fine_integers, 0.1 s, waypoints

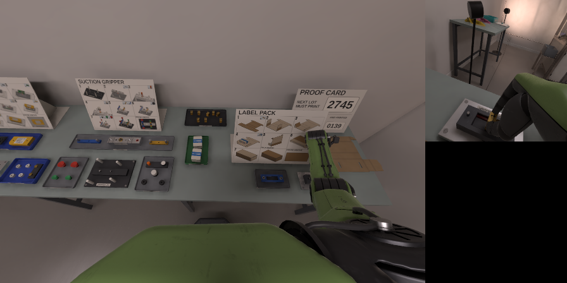R 353 -522 62, -4 -34 -94, -100 4 2, 6, tips 16 31 124, 16 59 126, 7 44 63, -10 43 56. Base. Head -1 58. Camera 119 -2 780, 53 -1 -85, -2 -100 0
35308,-52226,6170,19848,-20570,3227,614,1558,3066,12411,1556,5921,12585,687,4438,6315,-1004,4264,5555,0,0,0,-208,10139

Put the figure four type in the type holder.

35120,-51870,5595,19871,-20571,3175,0,1698,4588,11932,1789,4395,12058,679,4436,6300,-1001,4190,5626,2,0,-13,-208,10139
